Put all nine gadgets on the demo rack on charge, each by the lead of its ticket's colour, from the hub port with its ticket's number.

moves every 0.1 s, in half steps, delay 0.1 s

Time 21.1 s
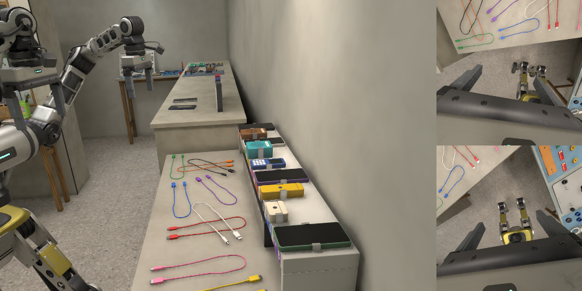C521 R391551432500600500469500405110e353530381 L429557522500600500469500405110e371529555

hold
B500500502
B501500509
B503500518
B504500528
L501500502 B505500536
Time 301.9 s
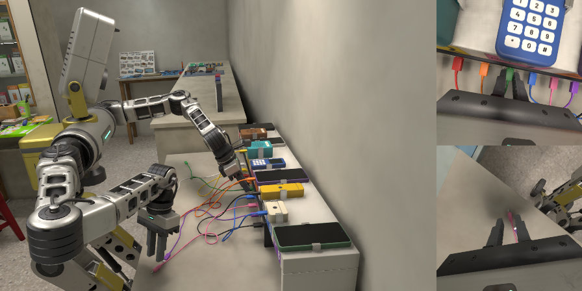C521 R449643416484597480422500563025e424582364 L516640495548588502504500400015e458574556

L501498502
hold
hold
L501498502500500500514
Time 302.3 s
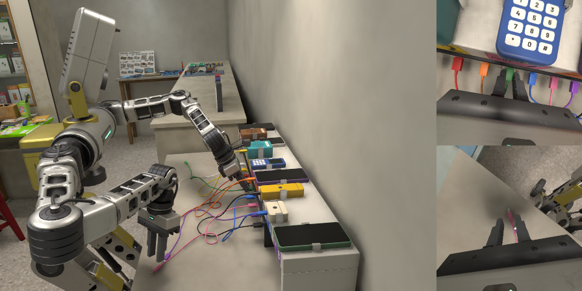C521 R449643416483597480422500563025e424582364 L516640495548588502504500400015e458574556

L500498500500500500512
hold
hold
hold
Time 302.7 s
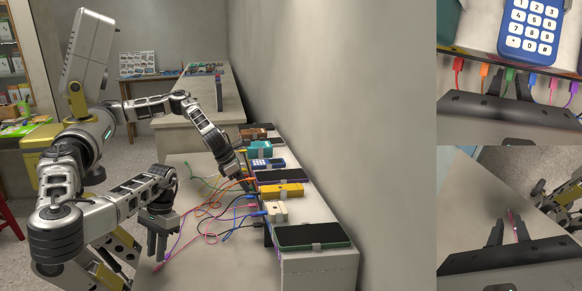C521 R449643417483597480422500563025e424582365 L516640495548587502504500400027e458574556

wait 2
L496490499
L489478499
L478462499499498498500
L466450499500496500500e493462511
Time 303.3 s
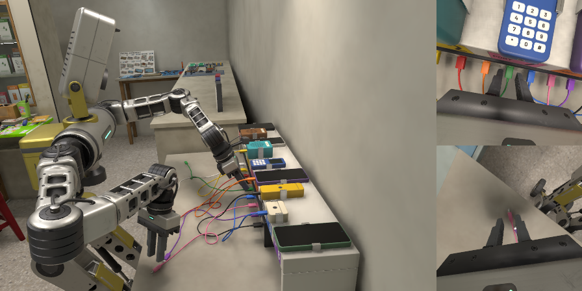C521 R449643417483597480422500563025e424582365 L513634495549587502505500400027e457572558

L449440500501494502500
L437436500499490504500
R500500500 L427442503499484504500
L422448507500480506500
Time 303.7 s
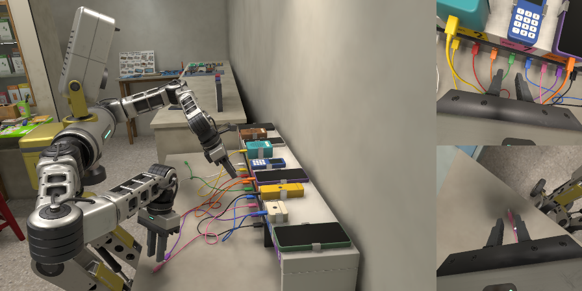C521 R449643417483597480422500563025e424582365 L499621496547588506513500401027e455563561

L423464517500476506500e487466511
L427482528498470507500
L434496543498466507500
L443502557498466507500
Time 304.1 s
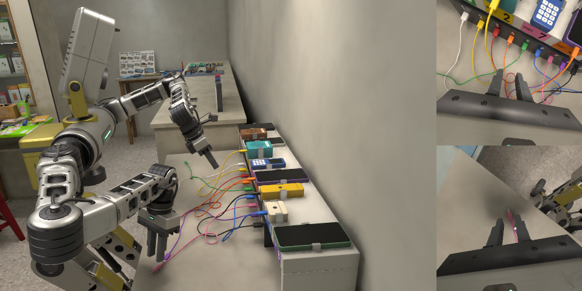C521 R449643416483597480422500563025e424582365 L486617501541590513532500405027e452557565

L451504569498466507500e480492547
L456502576497464505500
L458502582499464504500
L460502583499466504500
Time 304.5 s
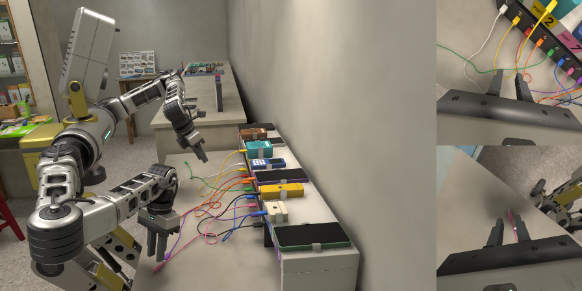C521 R449643416483597480422500563025e424582365 L477618517534592521555499416027e447557576

L464502582499466503500
L468502580499466503500
L472500579497466503500e456502557
L473500577497466503500
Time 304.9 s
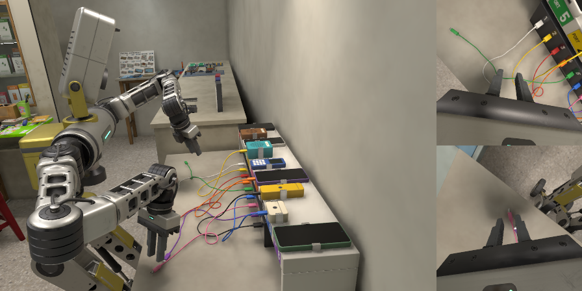C521 R449643416483597480422500563025e424582364 L469618537525593528576499435027e439558589

L473500570499466503500
L473502566499466503500
L477506565499466503500
L480510566499466503500
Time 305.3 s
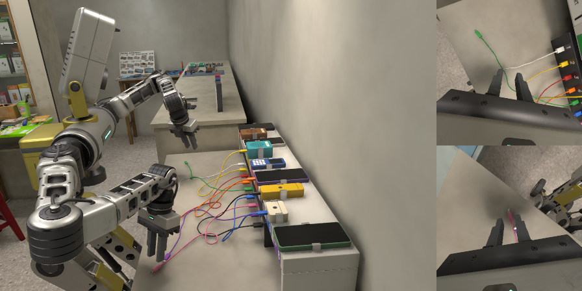C521 R449643416483597480422500563025e424582364 L464619549517594531588499453027e430560599

L481516563498466501500
L482520559498466501500
L482526559496468501500
L482530561496468501500e453520530
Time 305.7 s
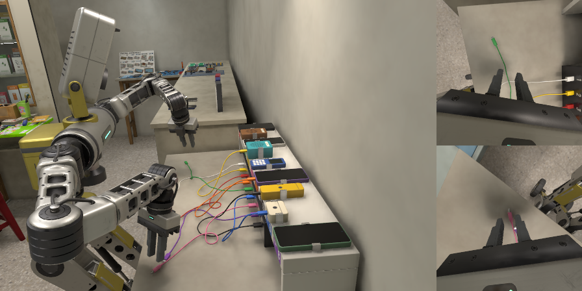C521 R449643416483597480422500563025e424582364 L461623562509594532597499476027e421565607

L484534558498466501500
L486534553498466501500
L485538549498466501500
L486538547499466498500
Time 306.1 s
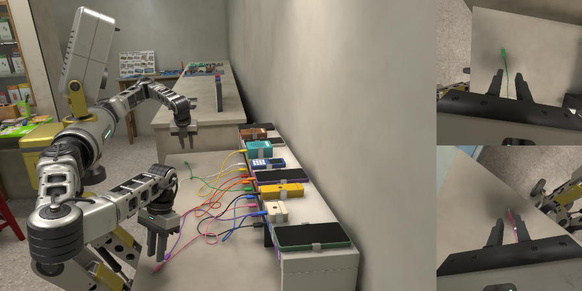C521 R449643416483597480422500563025e424582365 L457630574500595531600500501027e412570612

L484540541500466500500
L486540534500468500500
L486542528500470500500
L488538521500474500500
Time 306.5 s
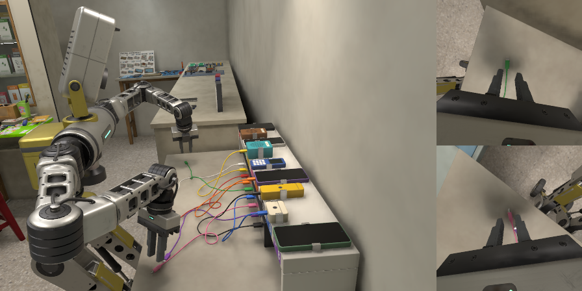C521 R449643416483597480422500563025e424582365 L455639582493595530597500525027e407574615

L491530511500482500500
L496520506500488500500
hold
hold
